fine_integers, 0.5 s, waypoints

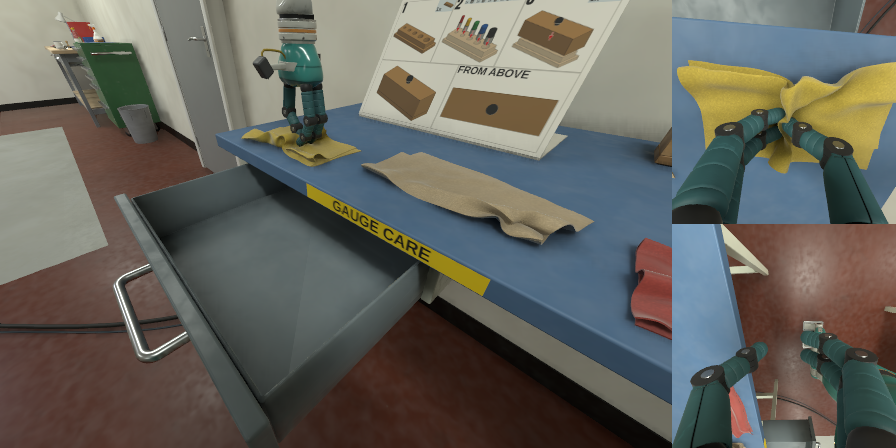R 272 -403 985, 1 1 -100, -100 0 -1, 36, tips 0 -27 146, 12 26 146, -12 26 147. L 474 469 877, -2 1 -100, -1 100 1, 0, tips 0 6 145, 12 -7 146, -12 -8 146. Base. Head 46 36. Camera 168 63 1032, 57 58 -58, 72 -70 0
27233,-40286,98460,-22114,22172,-43,3611,0,-2706,14581,1152,2620,14643,-1152,2609,14675,47447,46924,87724,148,-31216,-214,0,0,612,14533,1151,-654,14621,-1151,-833,14577,0,0,0,8003,6200

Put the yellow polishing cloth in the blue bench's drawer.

27280,-40242,98451,-22119,22179,-37,3647,0,-2693,14581,1152,2629,14637,-1151,2696,14708,47404,46957,89188,138,-31188,-217,0,0,-1560,13237,1152,945,13825,-1152,634,13865,2,0,-1,7977,6197
